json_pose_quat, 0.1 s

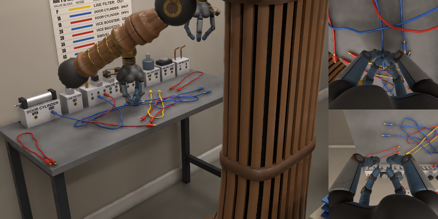R 570 -367 274, 11 1 -99, 70 71 8, 33, tips 0 -26 178, 26 0 179, 0 26 179, -26 0 179. L 589 60 51, 0 0 -100, 94 33 0, 0, tips 0 9 180, 13 -3 180, 2 -11 174, -11 1 174. Base. Camera -836 1109 766, 69 -60 -40, -67 -74 -4
{"right": {"position": [0.570, -0.367, 0.274], "rotation": [0.049, 0.380, 0.923, 0.024], "gripper": 0.033, "thumb": [0.000, -0.026, 0.178], "index": [0.026, 0.000, 0.179], "middle": [0.000, 0.026, 0.179], "ring": [-0.026, 0.000, 0.179]}, "left": {"position": [0.589, 0.060, 0.051], "rotation": [0.001, -0.579, -0.815, 0.000], "gripper": 0.000, "thumb": [0.000, 0.009, 0.180], "index": [0.013, -0.003, 0.180], "middle": [0.002, -0.011, 0.174], "ring": [-0.011, 0.001, 0.174]}, "base": [0.000, 0.000, 0.000]}

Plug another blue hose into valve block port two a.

{"right": {"position": [0.570, -0.368, 0.274]}, "left": {"position": [0.590, 0.059, 0.051], "rotation": [-0.001, -0.561, -0.828, 0.006], "thumb": [0.000, -0.006, 0.171], "index": [-0.010, 0.000, 0.167], "middle": [0.000, -0.001, 0.169], "ring": [-0.002, 0.001, 0.169]}}
